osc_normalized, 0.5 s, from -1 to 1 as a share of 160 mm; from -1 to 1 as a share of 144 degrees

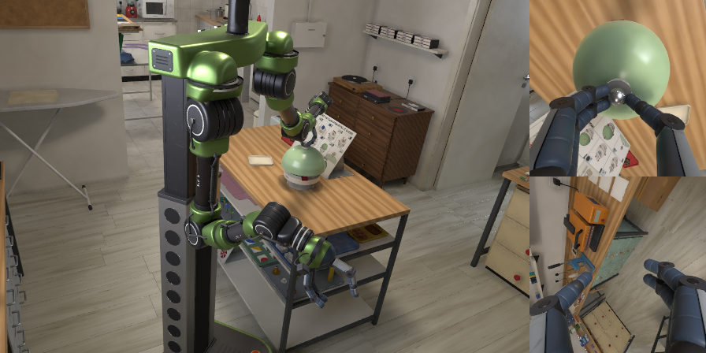R 503 -363 384, 61 -12 -78, -79 0 -62, 72, tips 0 -45 145, 12 44 147, -12 44 147. L 70 820 244, 7 1 -100, -97 -24 -7, 19, tips 0 19 146, 12 -19 146, -12 -17 147. Base. Camera 578 -1159 1093, -30 83 -47, 92 38 9

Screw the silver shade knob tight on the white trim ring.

[0.000, 0.000, 0.000, 0.000, 0.000, 0.000, -0.14, 0.000, 0.000, 0.000, 0.000, 0.000, 0.000, 0.000, 0.000, 0.000, -0.003, 0.001, 0.003, 0.000, 0.000, -0.161, 1.00, 0.000, -0.122, -0.054, 0.000, 0.082, -0.030, 0.000, 0.085, -0.035, 0.000, 0.000, 0.000]
